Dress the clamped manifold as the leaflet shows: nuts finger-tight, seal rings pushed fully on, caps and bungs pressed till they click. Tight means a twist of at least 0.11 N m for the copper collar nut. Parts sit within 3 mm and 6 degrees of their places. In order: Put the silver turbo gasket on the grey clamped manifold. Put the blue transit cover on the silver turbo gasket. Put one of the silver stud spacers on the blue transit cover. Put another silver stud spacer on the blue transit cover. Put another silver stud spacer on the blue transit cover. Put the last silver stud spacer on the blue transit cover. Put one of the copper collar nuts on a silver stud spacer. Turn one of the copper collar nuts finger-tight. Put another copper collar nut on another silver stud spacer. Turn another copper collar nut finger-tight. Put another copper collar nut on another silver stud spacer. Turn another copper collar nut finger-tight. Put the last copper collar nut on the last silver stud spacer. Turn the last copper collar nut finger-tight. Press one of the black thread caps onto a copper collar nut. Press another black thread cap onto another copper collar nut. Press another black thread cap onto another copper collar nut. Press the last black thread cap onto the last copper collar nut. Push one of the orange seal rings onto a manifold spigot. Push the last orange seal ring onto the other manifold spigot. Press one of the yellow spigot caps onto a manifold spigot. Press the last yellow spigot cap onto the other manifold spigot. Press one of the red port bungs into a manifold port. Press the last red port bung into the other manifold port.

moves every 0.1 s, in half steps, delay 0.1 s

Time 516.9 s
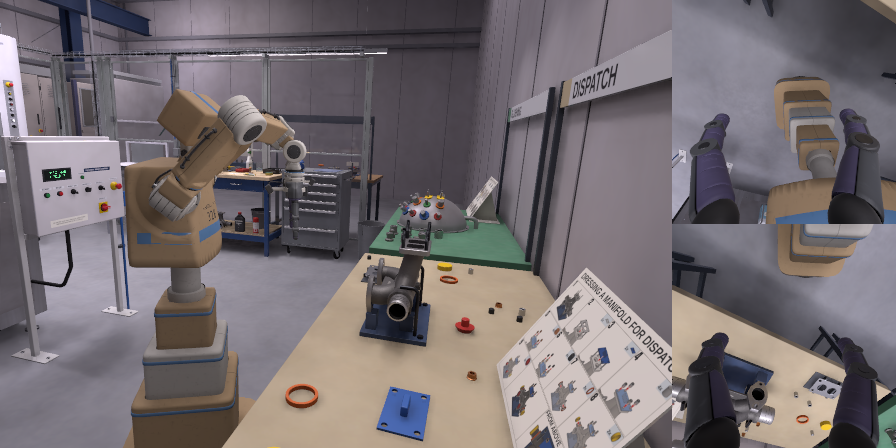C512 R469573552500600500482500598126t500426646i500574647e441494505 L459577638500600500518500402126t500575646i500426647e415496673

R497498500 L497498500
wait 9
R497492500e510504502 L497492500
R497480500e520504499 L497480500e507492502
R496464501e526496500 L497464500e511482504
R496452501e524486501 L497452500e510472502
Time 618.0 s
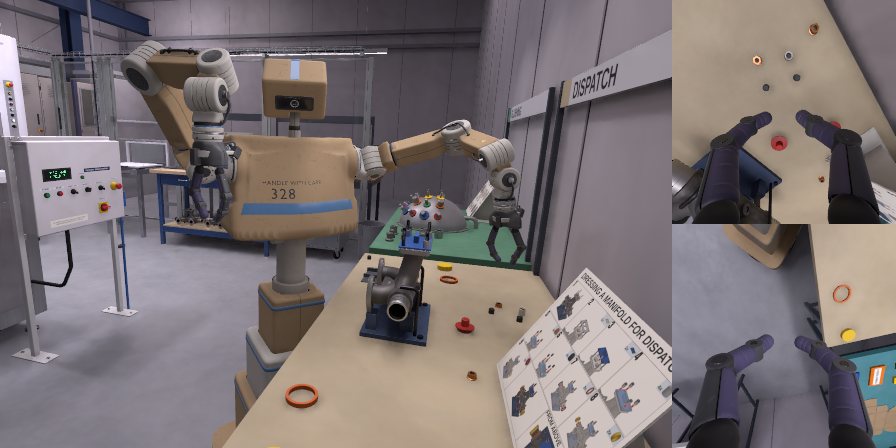C512 R437543455500600500584500446024t500480645i500520646e393468492 L627587533515599500554492416028t500522647i500478647e596501581

L554580525508560494500e513568497
L547572523508550494500e508564494
L535560518506538495500e505554491
L526546513503526495500e501542492
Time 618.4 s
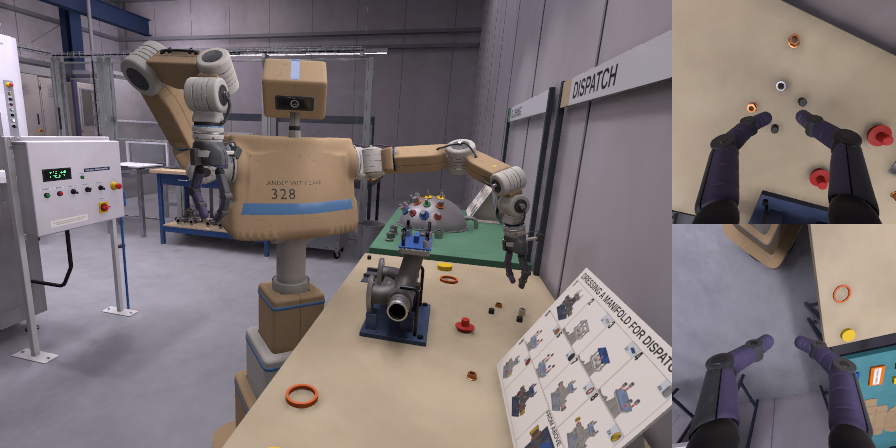C512 R437543455500600500584500446024t500480645i500520646e393468492 L640605539518598500510498401028t500522647i500478647e599516581

L518532509502516496500
L508518506500508497500
L500506503500504500500
hold
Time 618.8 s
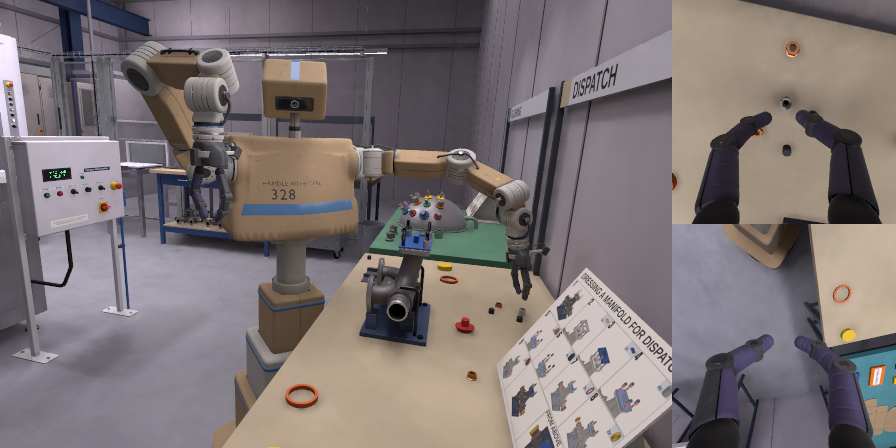C512 R437543455500600500584500446024t500480645i500520646e393468492 L645613541520598500496500400028t500522647i500478647e599522580

hold
hold
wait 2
L496494498
hold
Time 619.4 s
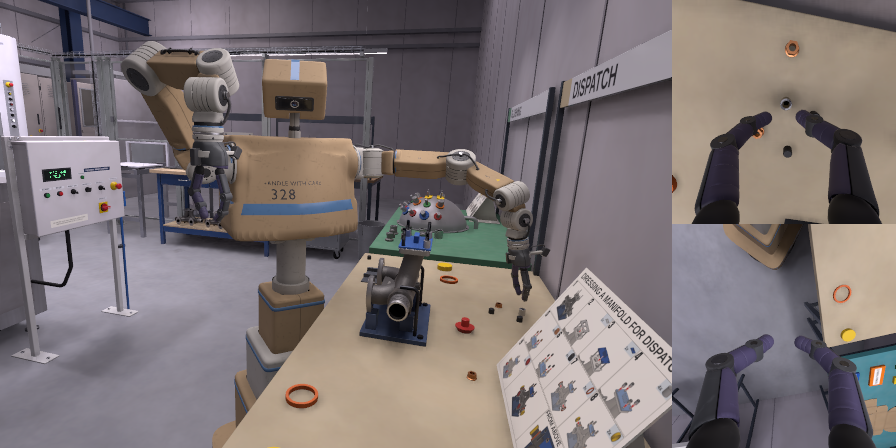C512 R437543455500600500584500446024t500480645i500520646e393468492 L645614541520598499495500400028t500522647i500478647e599522580

L494494499
hold
hold
L498504501
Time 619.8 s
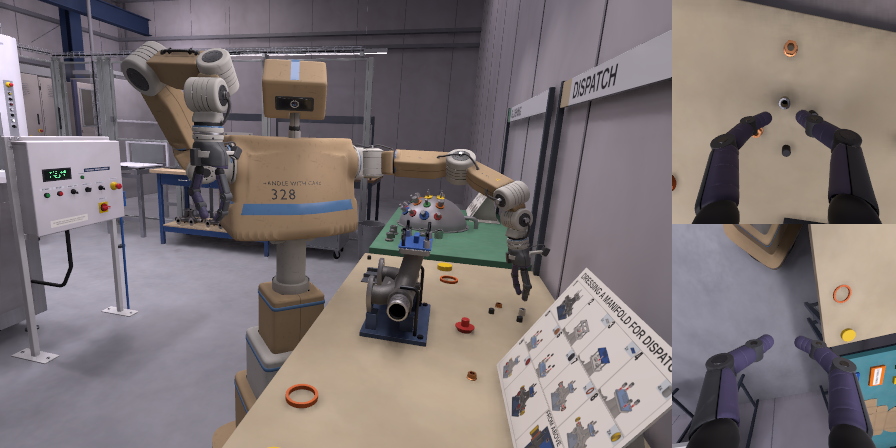C512 R437543455500600500584500446024t500480645i500520646e393468492 L645613540520598499495500400028t500522647i500478647e599522579

L500514503499500498500
L501528502
L503540500
L503540500
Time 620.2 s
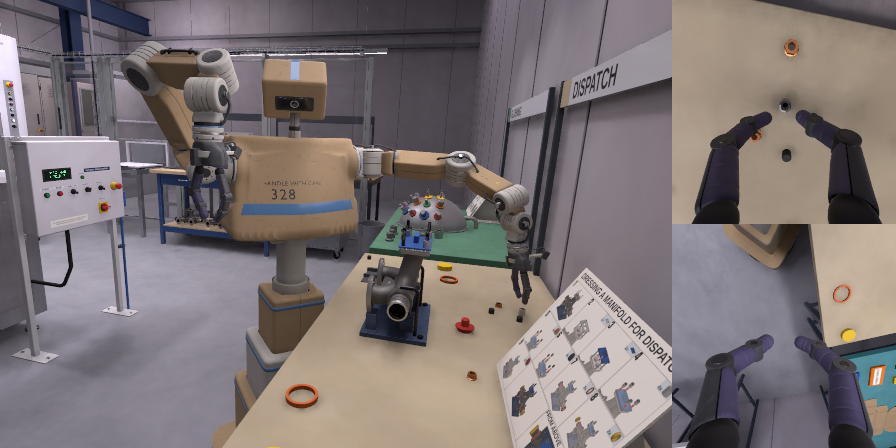C512 R437543455500600500584500446024t500480645i500520646e393468492 L645617540520598499495500400028t500522647i500478647e599524578

L501534502t500493500i500506500
L501522502
L500512503t500493500
Lt500493499i500506499
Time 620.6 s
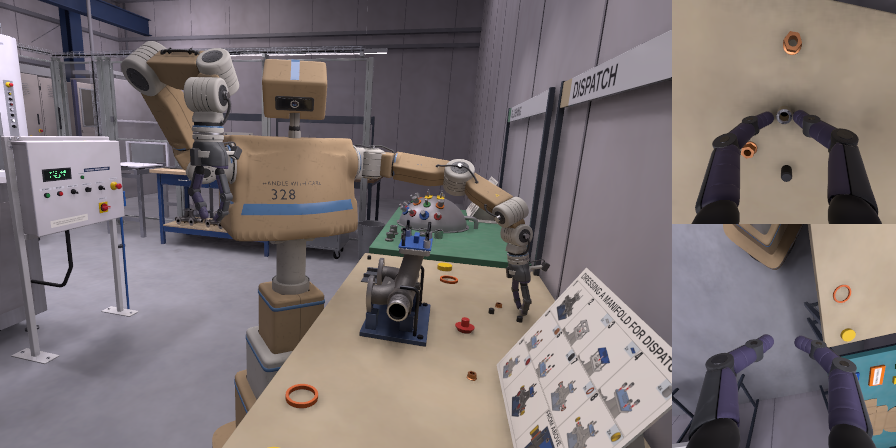C512 R437543455500600500584500446024t500480645i500520646e393468492 L647625540520598499495500400019t500517647i500481647e597530575

Lt500497499i500503499
Lt500494497i500508497
Li500510496
Lt500493497i500511496
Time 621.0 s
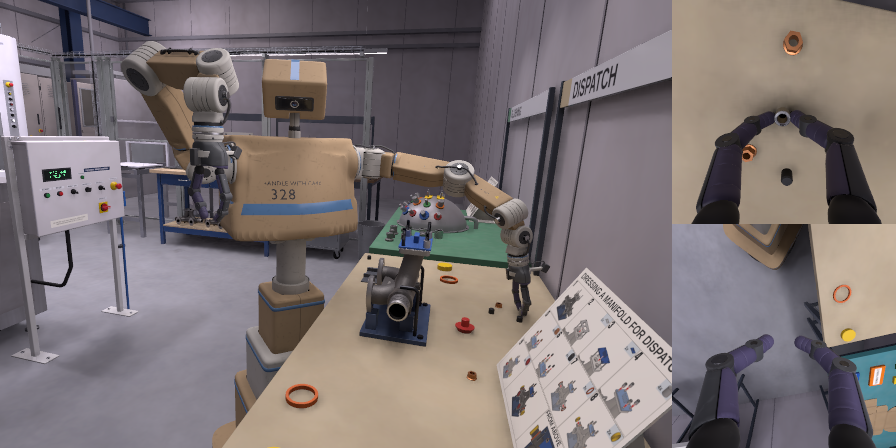C512 R437543455500600500584500446024t500480645i500520646e393468492 L647626540520598499495500400016t500515647i500483647e597531575

Lt500494498i500510497
hold
L497492503
L497488503
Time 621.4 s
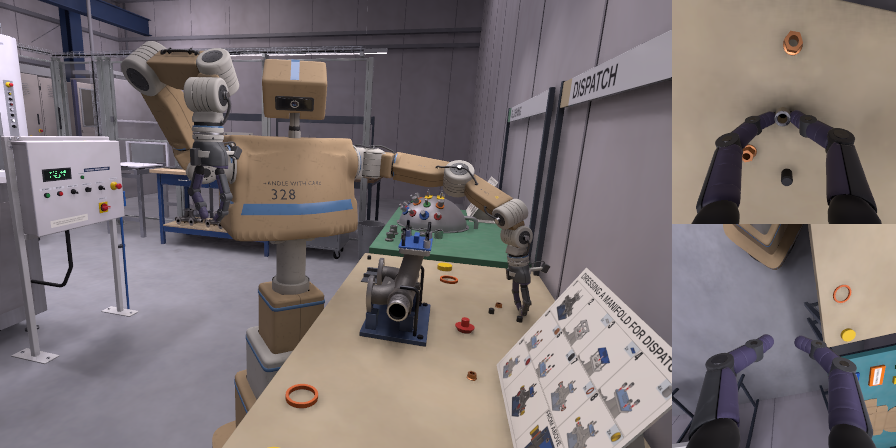C512 R437543455500600500584500446024t500480645i500520646e393468492 L647626540520598499495500400015t500515646i500483647e597531575

L495480504
L494470502
L492452496
L486438489
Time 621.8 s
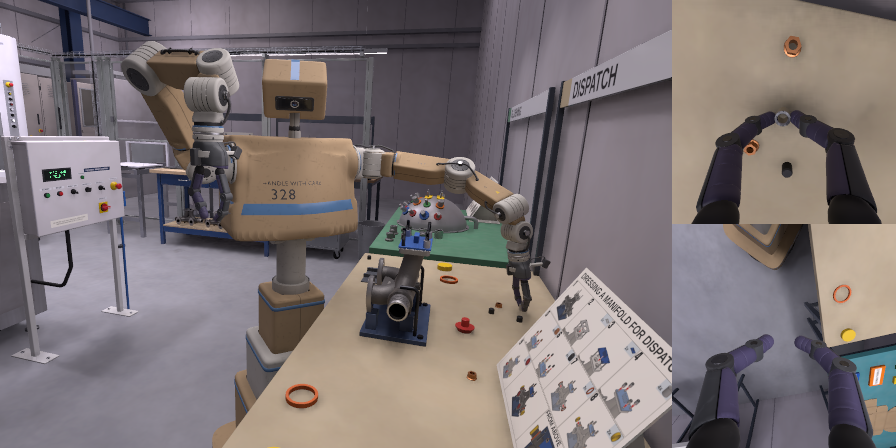C512 R437543455500600500584500446024t500480645i500520646e393468492 L647622540520598499495500400015t500515646i500484647e598529576

L468424474500502500500
L453414461500504500500
L440412456
L436414457501504502500
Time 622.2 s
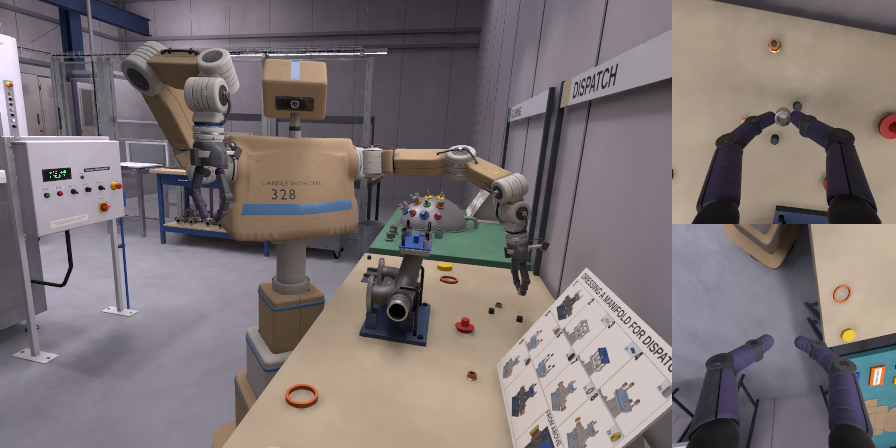C512 R437543455500600500584500446024t500480645i500520646e393468492 L640605533521598498493499400015t500515646i500484647e599519578

L431418460501504502500
L427418461501504502500e480446475
L423418462501506502500e473436470
L421420467501506502500e467432473
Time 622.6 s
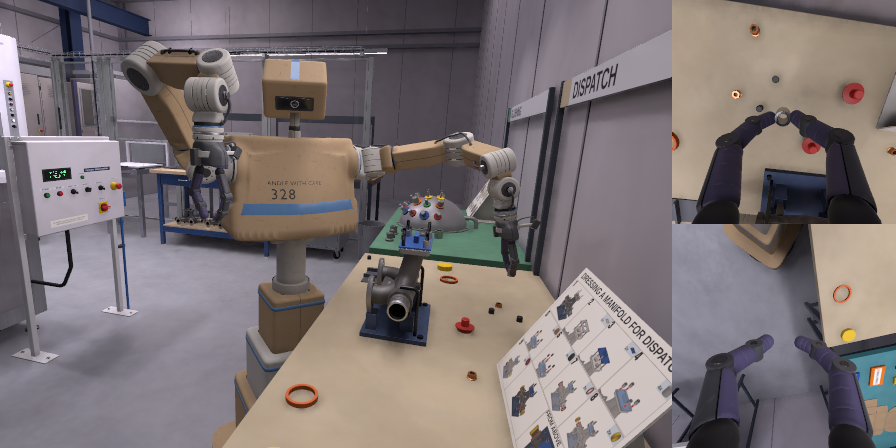C512 R437543455500600500584500446024t500480645i500520646e393468492 L625588524521598497490499400015t500515646i500484647e596508576

L419422471501506502500e464434475
L418422472501506502500e458434475
L414426474501504502500e453436474
L411428477501506502500e448438475
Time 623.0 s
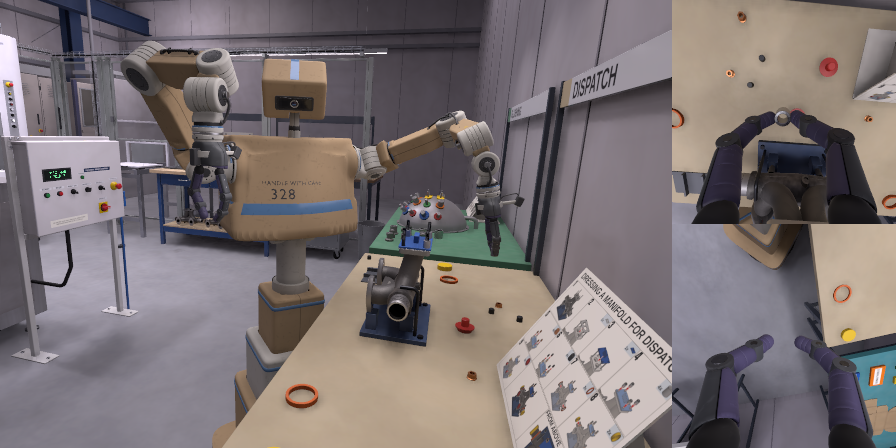C512 R437543455500600500584500446024t500480645i500520646e393468492 L608571517520598496486499401015t500515646i500484647e589493573

L410430478501506502500e445440478
L411432480501506502500e444444479
L408434482501506502500e438446481
L405436485501506502500e435450484
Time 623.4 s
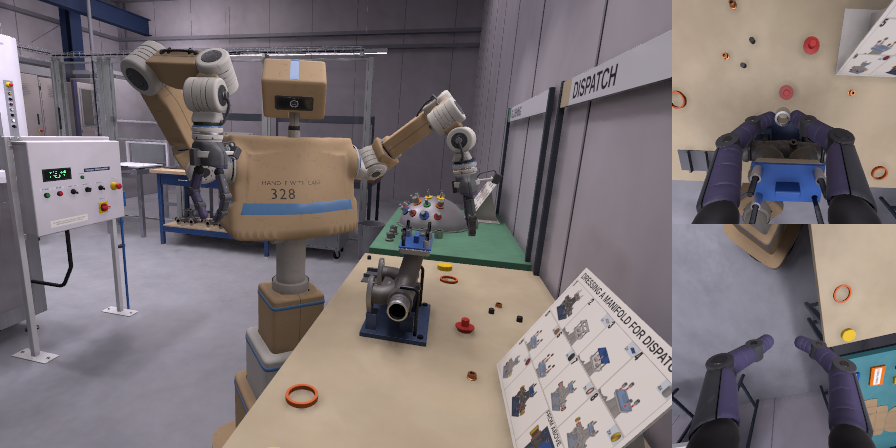C512 R436543455500600500584500446024t500480645i500520646e393468492 L590557512520598496481500402015t500515646i500484647e578480569

L402438487501504502500e430452487
L401444490501504502500e433460488
L396448492500506503500e430464490
L397454494e430468493
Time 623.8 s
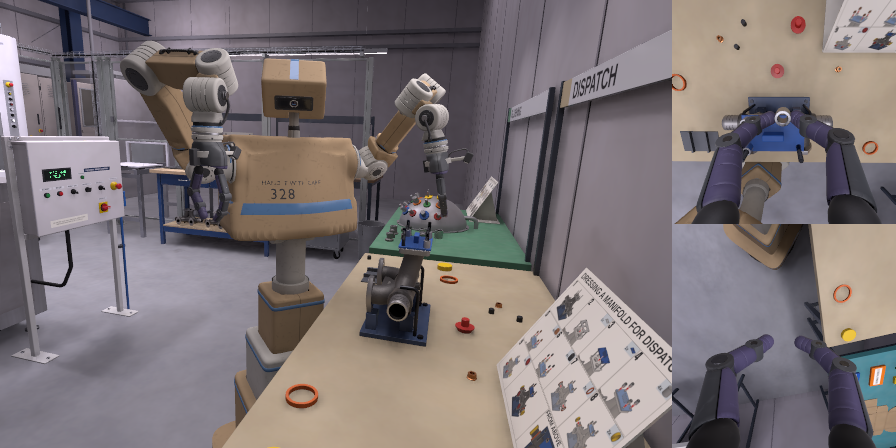C512 R436543455500600500584500446024t500480645i500520646e393468492 L568544509520598495478500403015t500515646i500484647e564469567

L401466499500504500500
L410482501
L430504503501502502500
L450518502500502503500
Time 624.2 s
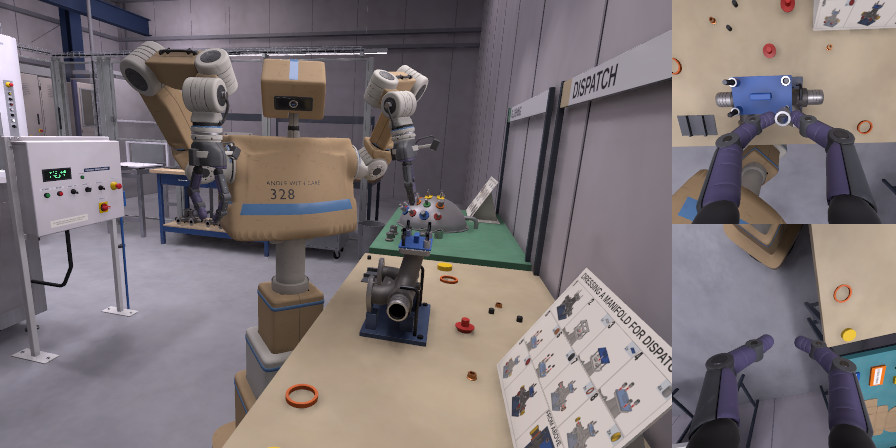C512 R436543455500600500584500446024t500480645i500520646e393468492 L548539508521598495475500403015t500515646i500484647e551463566

L474522503500502503500
L491518505
L499510506
L501502504
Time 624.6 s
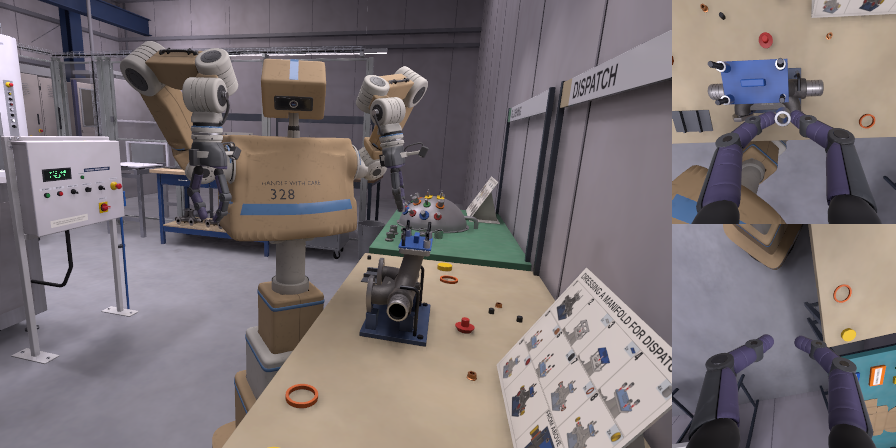C512 R436543455500600500584500446024t500480645i500520646e393468492 L543543508520598495474500403015t500515646i500484647e550465563

hold
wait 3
L502498506
L505500506
hold
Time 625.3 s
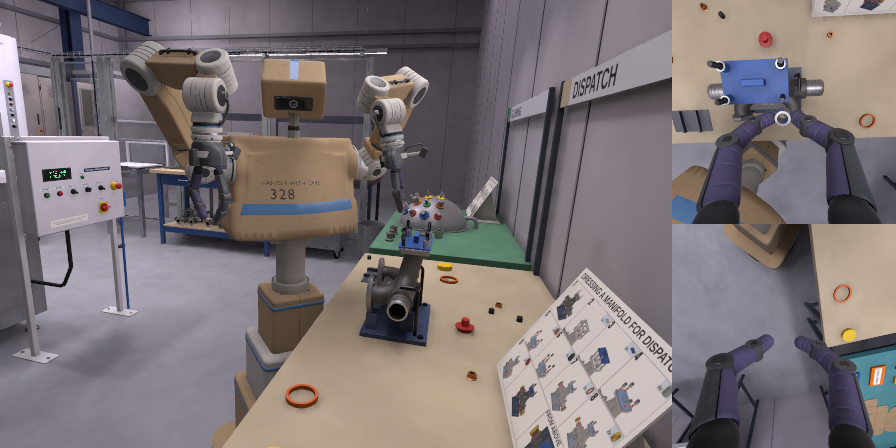C512 R436543455500600500584500446024t500480645i500520646e393468492 L543543509520598495474500403015t500515646i500484647e551465563

hold
hold
L503504503
L507512502
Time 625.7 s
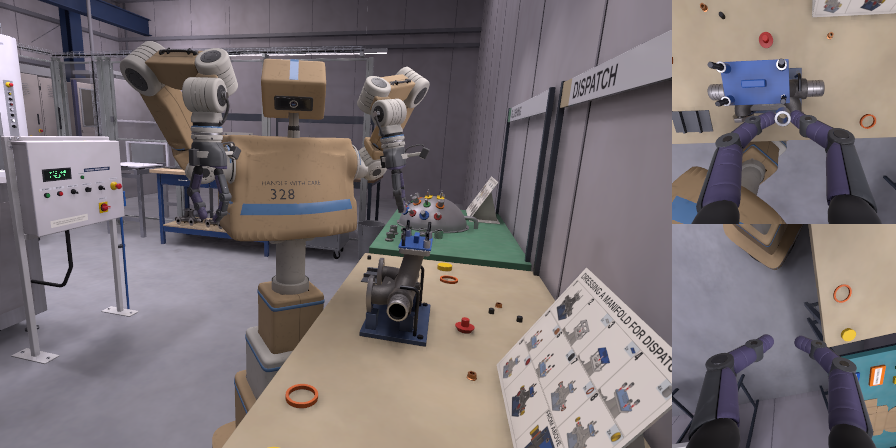C512 R436543455500600500584500446024t500480645i500520646e393468492 L543544509520598495474500403015t500515646i500484647e551465563

L513522500502500499500
L514530499
L508530501
L503526503
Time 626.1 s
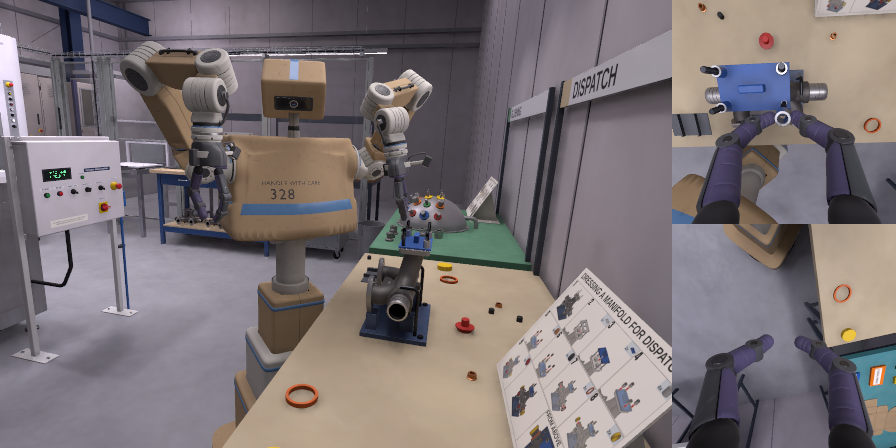C512 R436543455500600500584500446024t500480645i500520646e393468492 L546550508520598496474501403015t500515646i500484647e553467561

L501520504
L501516504
L500520503
L500526503
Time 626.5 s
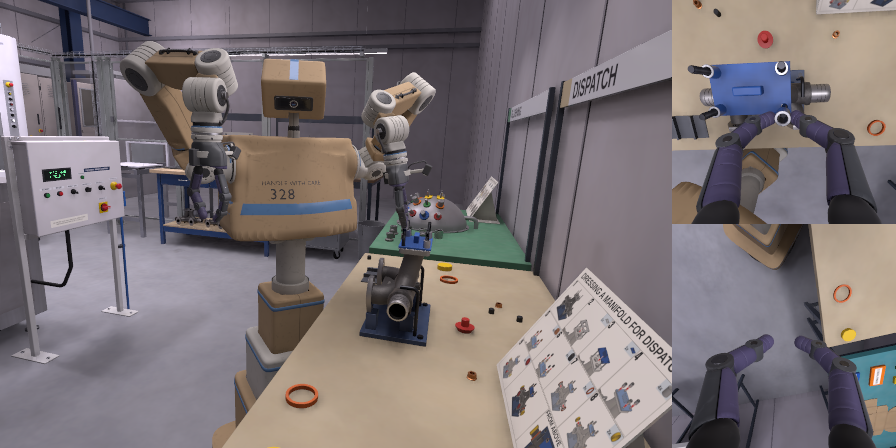C512 R436543455500600500584500446024t500480645i500520646e393468492 L546554508520598495474501403015t500515646i500484647e555469559

L500530503
L501534504
L501532504
L501526504
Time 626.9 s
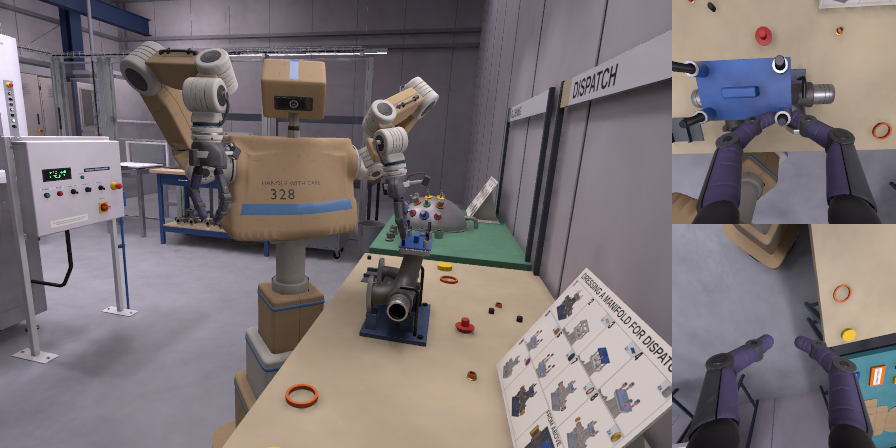C512 R436543455500600500584500446024t500480645i500520646e393468492 L546562508520598496474501403015t500515646i500484647e557473557

L500516503
L500508503
hold
hold
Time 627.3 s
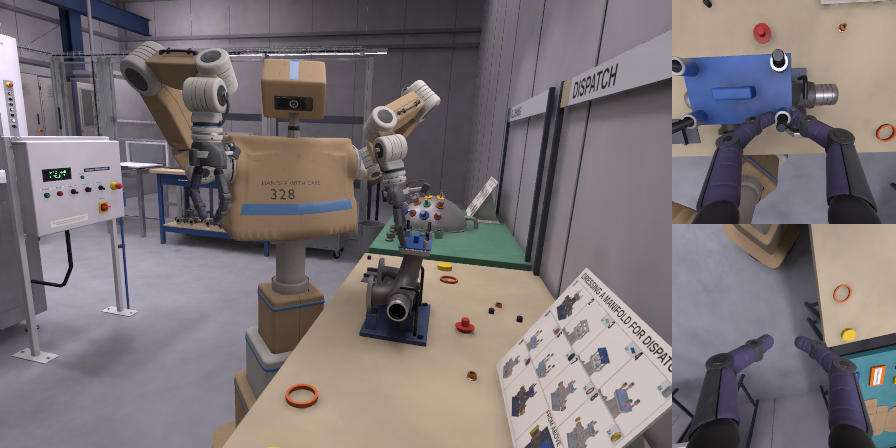C512 R436543455500600500584500446024t500480645i500520646e393468492 L546566508520598495474501403015t500515646i500484647e558475555

hold
Lt500497499i500505498
Lt500501500i500501500
Lt500502500i500498500
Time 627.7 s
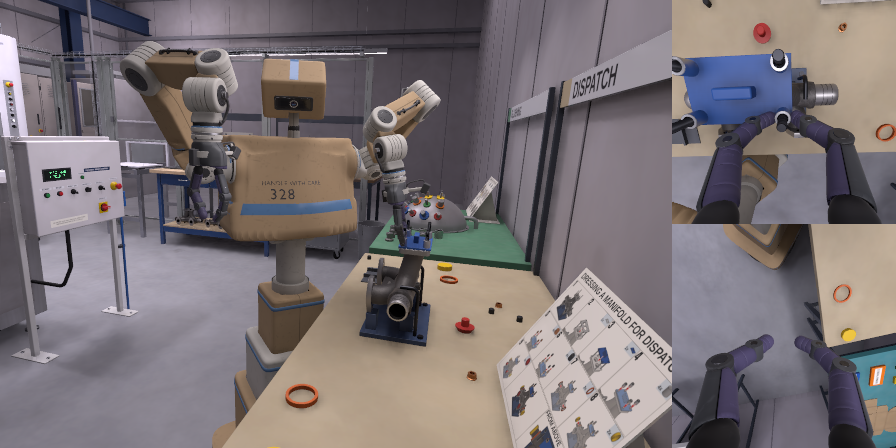C512 R436543455500600500584500446024t500480645i500520646e393468492 L546565508520598495474501403015t500515646i500483647e558475555

Lt500504500i500496500
Lt500506500i500494500
Li500496500
Li500499500
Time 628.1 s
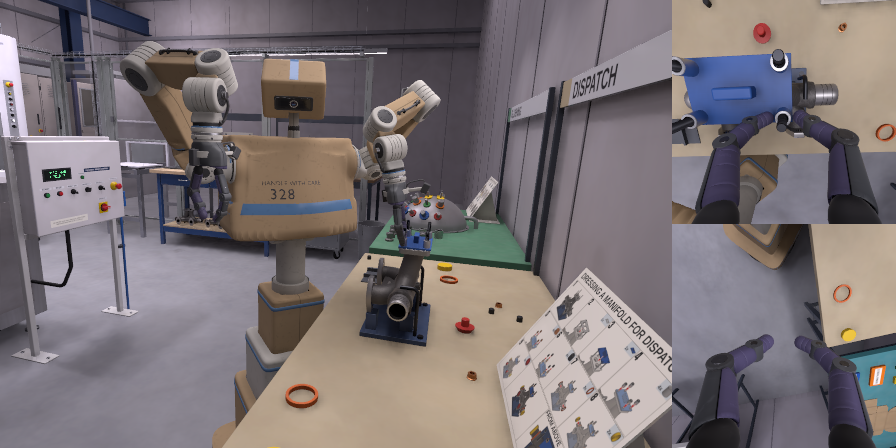C512 R436543455500600500584500446024t500480645i500520646e393468492 L546565508520598495474501403025t500520647i500479647e558475555

hold
hold
Lt500499500
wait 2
L501496504
L499490506
L498482504
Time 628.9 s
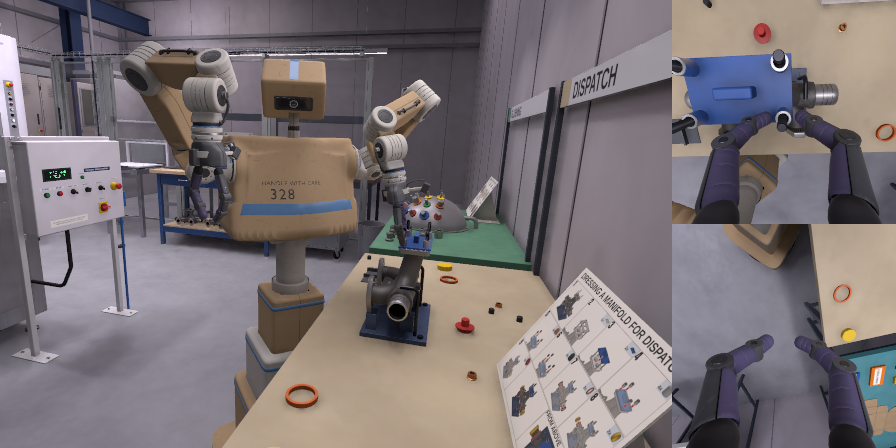C512 R436543455500600500584500446024t500480645i500520646e393468492 L546565508520598495474501403026t500521647i500479647e558475555

L500472503t500501500i500499500e488484510
L500454503
L505436503500498500500
L528424506498488501500
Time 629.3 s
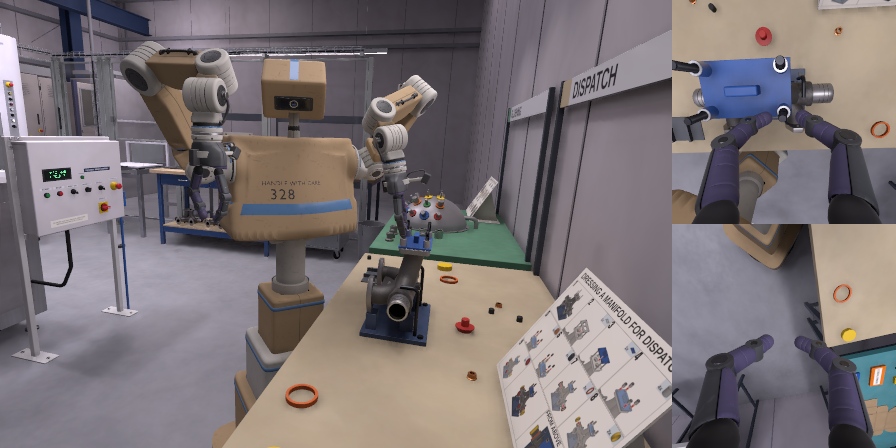C512 R436543455500600500584500446024t500480645i500520646e393468492 L546557508520598495474501403027t500522647i500478647e556471558

L553422508495476504500
L581446514494468505500
L600472519495464504500
L607498523495460504500
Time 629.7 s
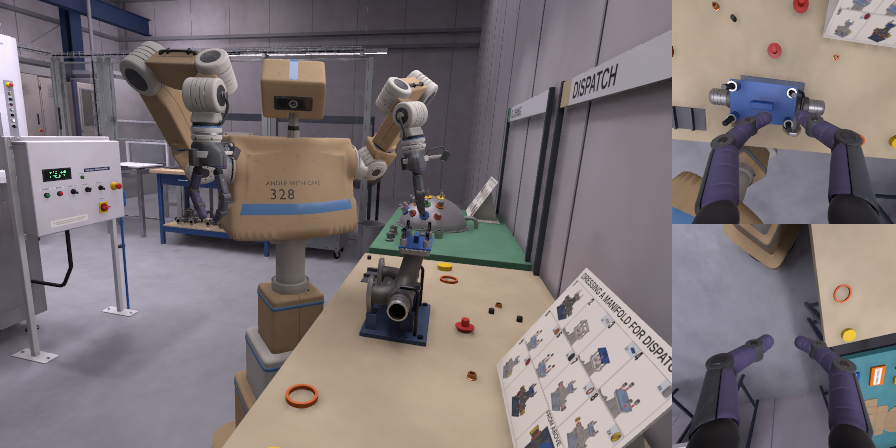C512 R436543455500600500584500446024t500480645i500520646e393468492 L559544510518598495493497400028t500522647i500478647e559467566

L604514526494458505500
L601528531494454505500
L596536535494450505500
L592544536494448505500e551534521
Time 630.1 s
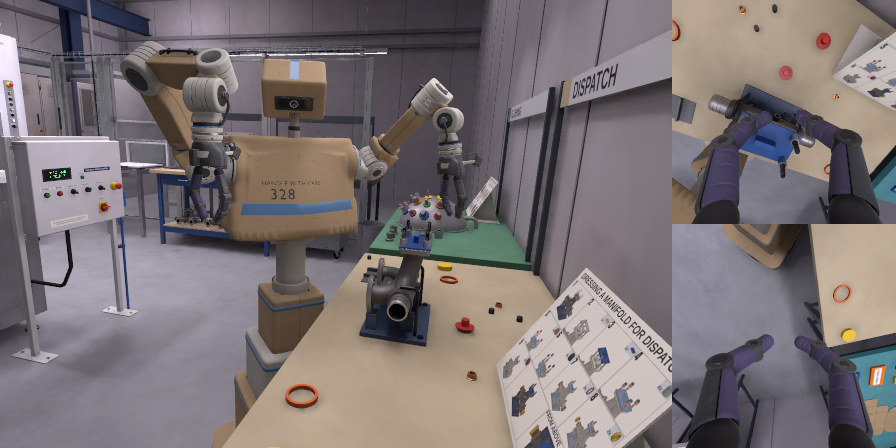C512 R436543455500600500584500446024t500480645i500520646e393468492 L582549515514599497527493404028t500522647i500478647e571471572

L587552537494448505500
L584558540494446505500
L578562542494444505500
L574566543497444505500
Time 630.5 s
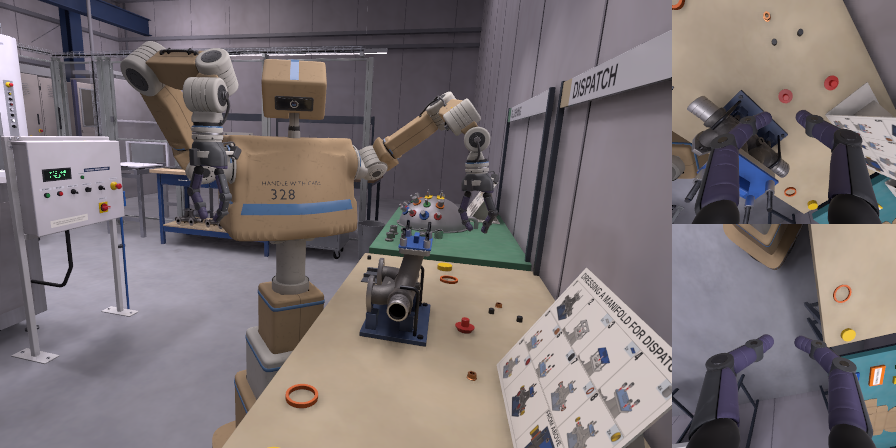C512 R436543455500600500584500446024t500480645i500520646e393468492 L601561523510599498563492423028t500522647i500478647e583480577

L570570544497446505500
L565574545497446505500
L559576547497448505500
L556578550498450504500e532562517
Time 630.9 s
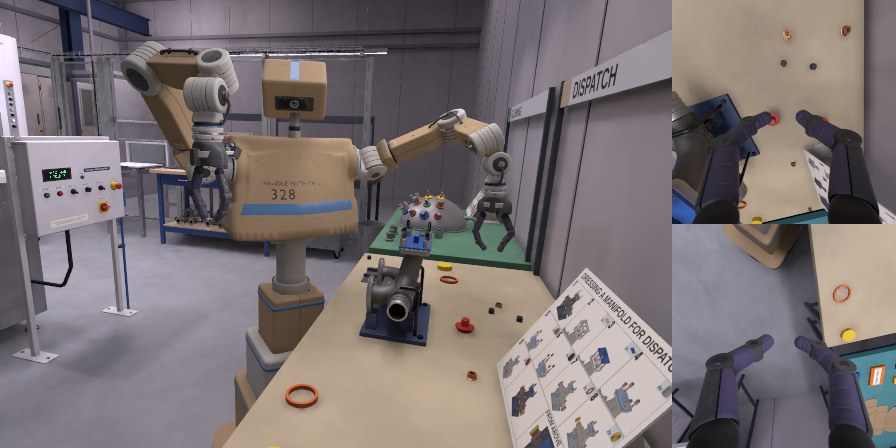C512 R437543455500600500584500446024t500480645i500520646e393468492 L616577533505600499589495455028t500522647i500478647e592491582

L552578548500452503500e530570517
L546580550500456503500e525570515
L541582550500460503500e520566515
L535576546498464501500e514562511
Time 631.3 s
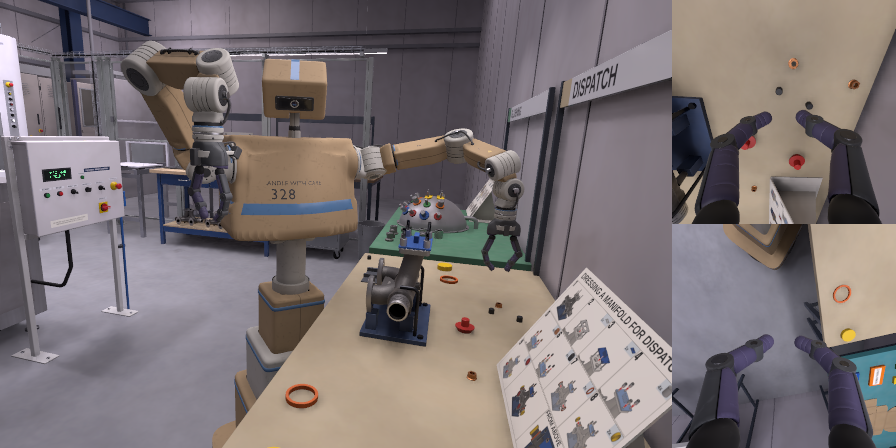C512 R437543455500600500584500446024t500480645i500520646e393468492 L628595543502600500599498488028t500522647i500478647e599506587

L530568543498470501500e509556508
L520558538498478501500
L513544528500486500500
L505528519500492500500
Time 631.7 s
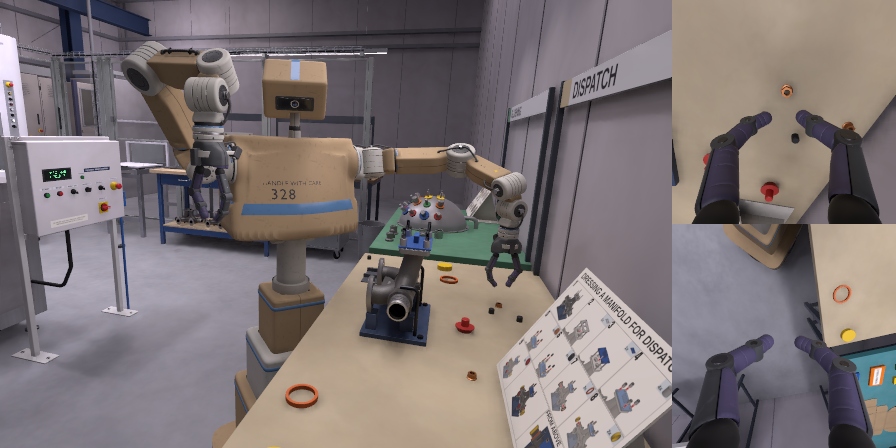C512 R437543455500600500584500446024t500480645i500520646e393468492 L634610552500600500600500509028t500522647i500478647e601517590

L502514512499496498500e500518503
L499504506499498498500e501516502
Le500510497
hold
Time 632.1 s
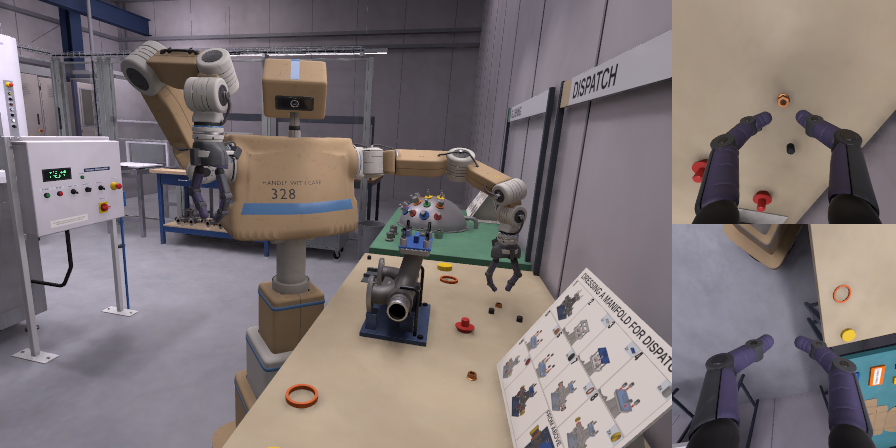C512 R437543455500600500584500446024t500480645i500520646e393468492 L635614554500600500599500512028t500522647i500478647e602521591

hold
L496496501
hold
L496500501
L496508501500498500500
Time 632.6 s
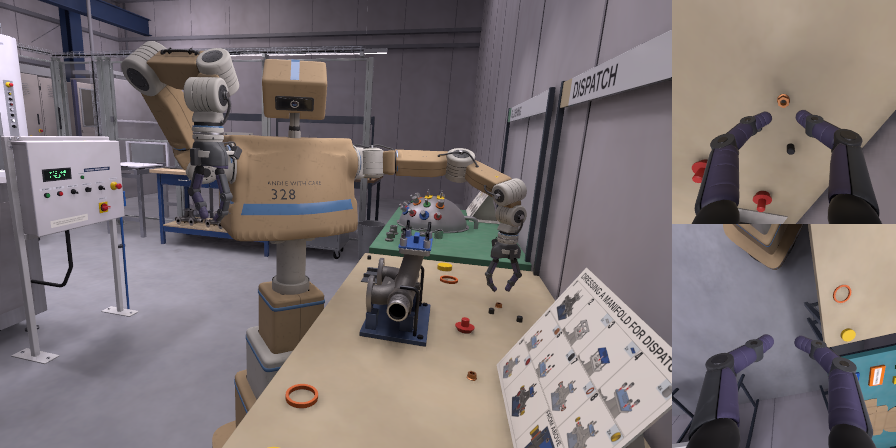C512 R437543455500600500584500446024t500480645i500520646e393468492 L635614554500600500599500512028t500522647i500478647e602521591

L496520501500496500500
L497536503500496500500
L497542500500496500500
L496538501500496500500
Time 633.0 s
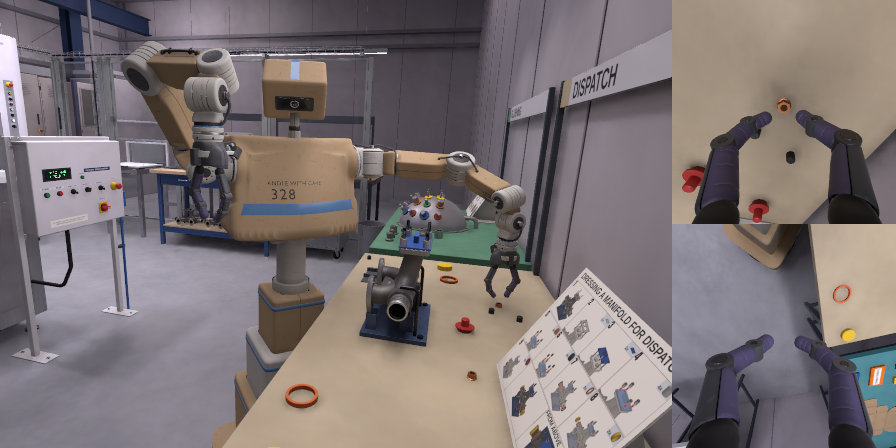C512 R437543455500600500584500446024t500480645i500520646e393468492 L635621554500600500599500514028t500522647i500478647e602524590

L496528501t500494500i500506500
L496518501
L496506501t500494500i500506500
Lt500494500i500506500
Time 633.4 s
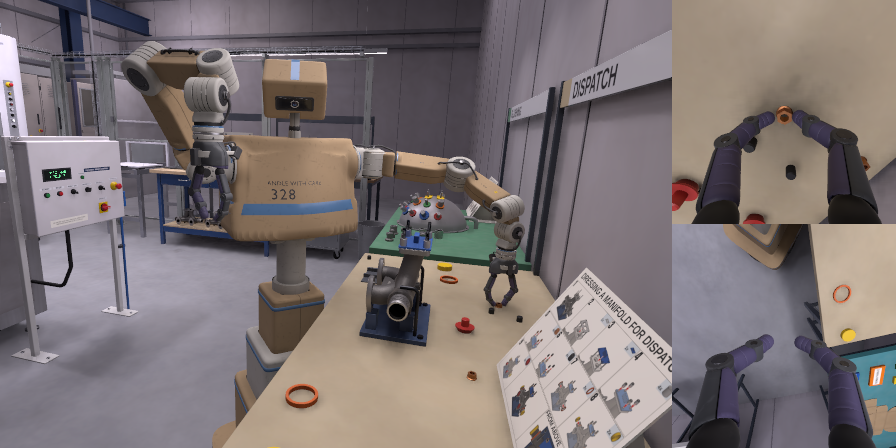C512 R437543455500600500584500446024t500480645i500520646e393468492 L634627554499600501599500516018t500517647i500482647e601529587

Lt500494500i500506500
Lt500498499i500503499
Lt500495497i500508496
Lt500494496i500510495
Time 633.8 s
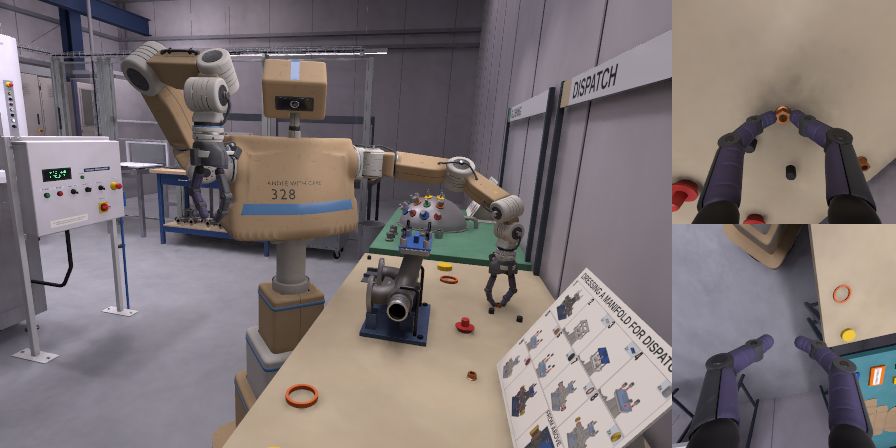C512 R437543455500600500584500446024t500480645i500520646e393468492 L634627554500600500599500516014t500515647i500484648e601529588

L498498501t500493497i500510496
hold
L496496501i500509497
L497494503
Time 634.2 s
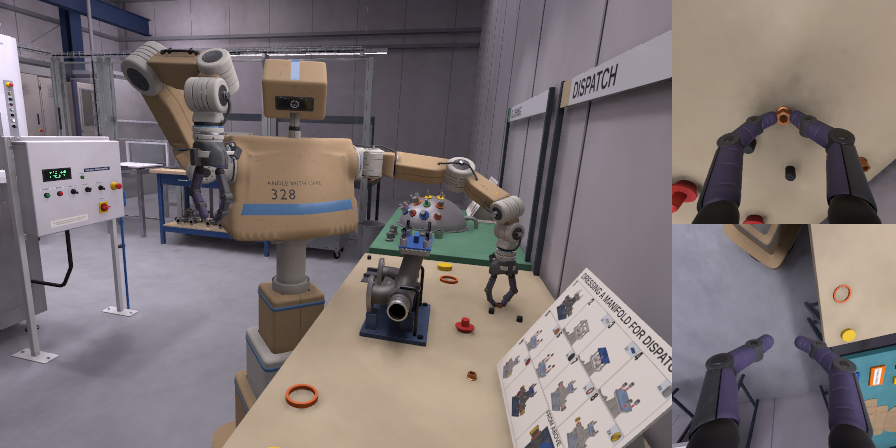C512 R437543455500600500584500446024t500480645i500520646e393468492 L635627554500600500599500516013t500514646i500485646e601529587

L500492503
L500486503
L498478501
L494464499500498500500
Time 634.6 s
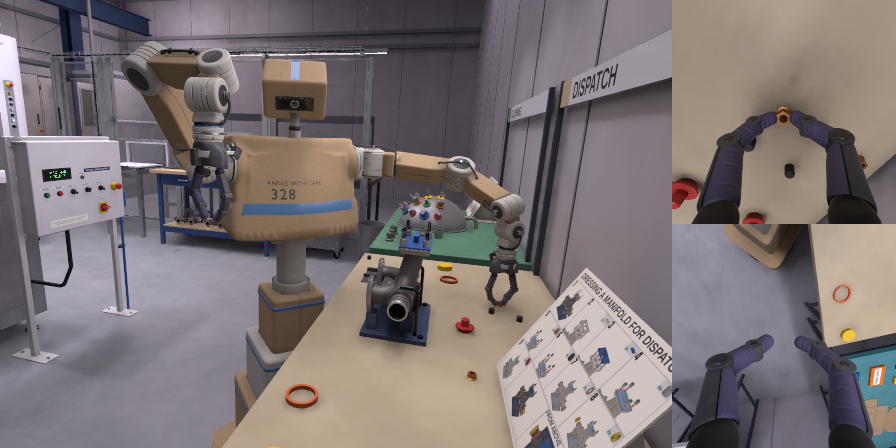C512 R437543455500600500584500446024t500480645i500520646e393468492 L635625554500600500599500516013t500514646i500485647e601528588

L490450498500496500500
L478434489500488500500
L460422476500478500500
L444414466503468500500e500456500
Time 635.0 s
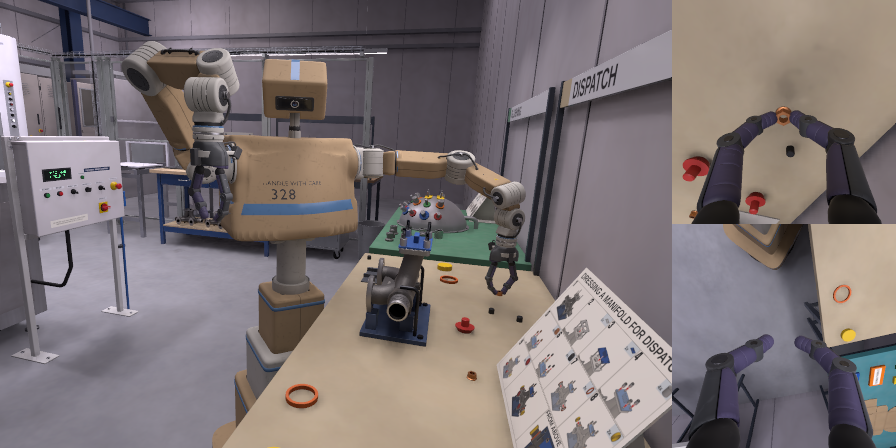C512 R437543455500600500584500446024t500480645i500520646e393468492 L632614552500600500597500522013t500514646i500485647e602523591

L438416463503462500500e495456488
L437418461501456502500e492448484
L436418460501452502500e487442475
L433416459501446502500e482434471
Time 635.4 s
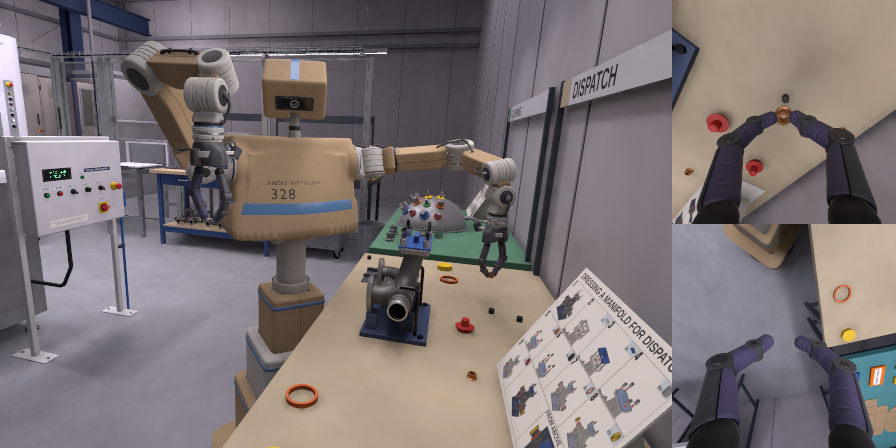C512 R437543455500600500584500446024t500480645i500520646e393468492 L620596543500600500587500550013t500514646i500485647e601513591

L433418459501444502500e478436467
L433418459501442502500e471434464
L433420459500440503500e466432461
L433420459500440503500e461436462
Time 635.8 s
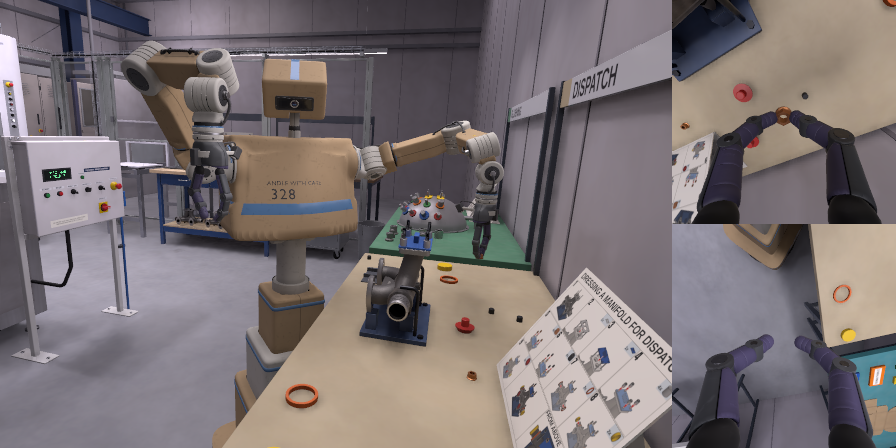C512 R437543455500600500584500446024t500480645i500520646e393468492 L606579534500600500558499581013t500514646i500485647e597499586

L432420458501440502500e456438459
L430420456500440500500e449438457
L432424458500442500500e444442460
L432426458501444502500e440448459
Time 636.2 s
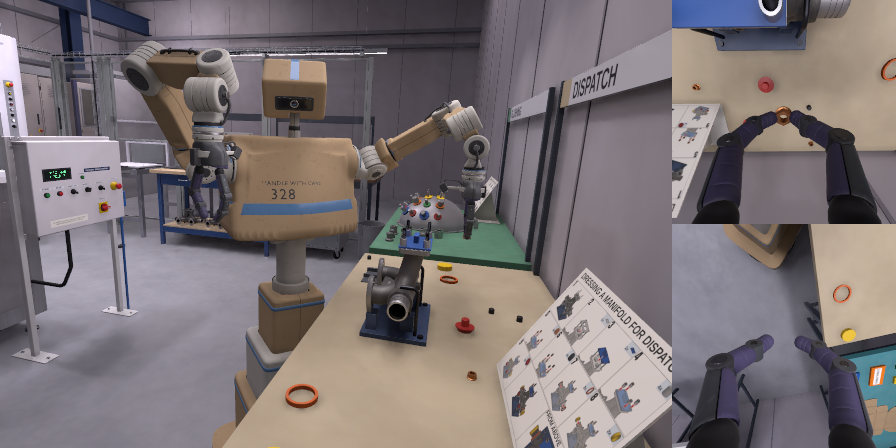C512 R437543455500600500584500446024t500480645i500520646e393468492 L592563525501600500518500598013t500514646i500485647e588485579

L430426456500446503500e435450458
L429428455498448501500e430454459
L428434456500452500500e426462457
L428440456500458500500e422470455
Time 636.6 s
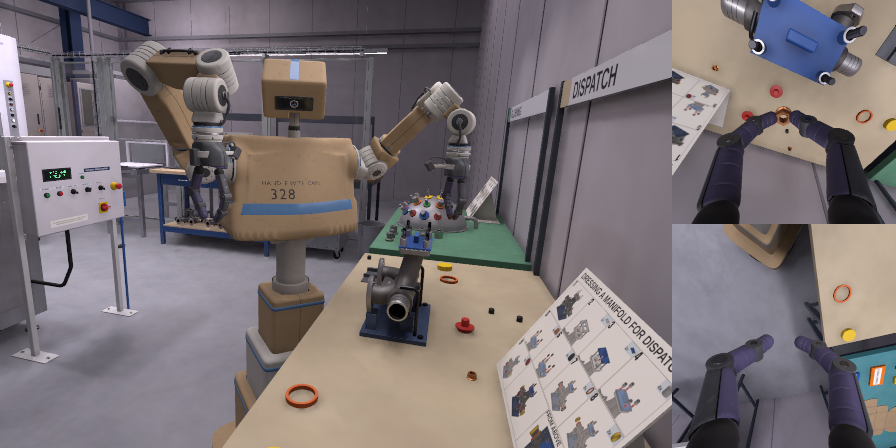C512 R436543455500600500584500446024t500480645i500520646e393468492 L577547515500600500478500597013t500514646i500485647e574474571

L430452456498464501500e428482456
L441478463498472501500
L458508475498480501500
L477524488498488501500
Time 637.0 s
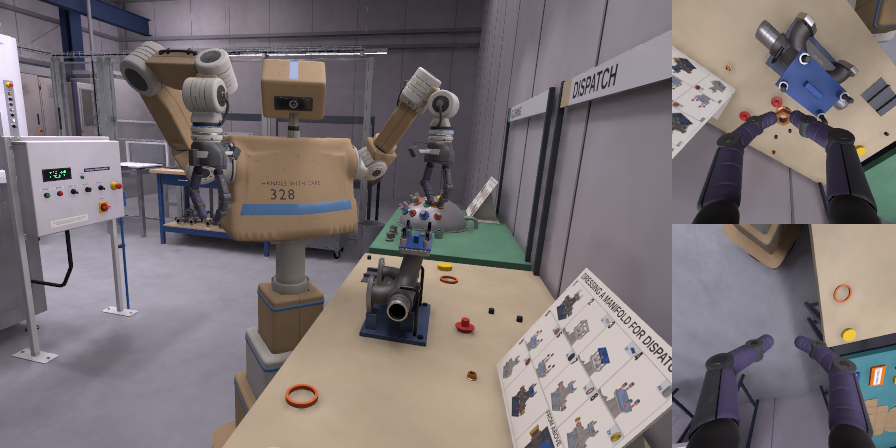C512 R436543455500600500584500446024t500480645i500520646e393468492 L563540505500600500454500589013t500514646i500485647e559469563

L493520498498494501500
L498512504500496500500
L498504504
hold
